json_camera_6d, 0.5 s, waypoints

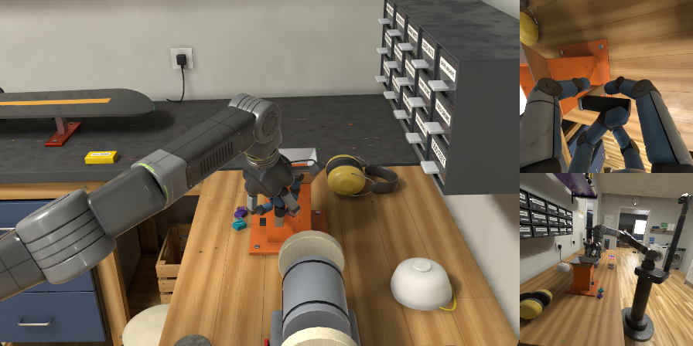R 35 73 1124, 18 66 72, -77 56 -32, 37, tips 0 -43 146, 22 -15 142, -13 9 136, 20 0 103. Camera 710, -5 -90 -44
{"arm": {"position": [0.035, 0.073, 1.124], "rotation": [0.617, 0.496, -0.611, -0.765, 0.559, -0.319], "gripper": 0.037, "thumb": [0.000, -0.043, 0.146], "index": [0.022, -0.015, 0.142], "middle": [-0.013, 0.009, 0.136], "ring": [0.020, 0.000, 0.103]}}

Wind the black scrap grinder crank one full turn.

{"arm": {"position": [0.035, 0.076, 1.125], "rotation": [0.617, 0.494, -0.612, -0.765, 0.558, -0.321], "gripper": 0.053, "thumb": [0.000, -0.039, 0.146], "index": [0.037, -0.013, 0.144], "middle": [-0.012, 0.032, 0.142], "ring": [0.021, 0.000, 0.106]}}
